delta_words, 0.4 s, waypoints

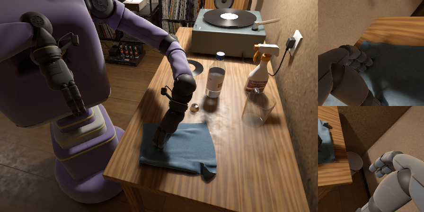R -255 345 400, 0 100 0, 48 0 -88, 83, tips 17 -11 104, 26 92 107, 7 92 107. L 3 552 414, -1 100 -2, 52 3 85, 83, tips 17 12 104, 26 -92 107, 7 -92 107. Camera 566, -3 69 72, 100 4 0

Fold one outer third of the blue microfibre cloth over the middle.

R right 3 down 3 near 1 ccw 1t500503501i500496500m500496500 L left 1 down 1 tipaway 0 close 10t500493503i500499500m500500500
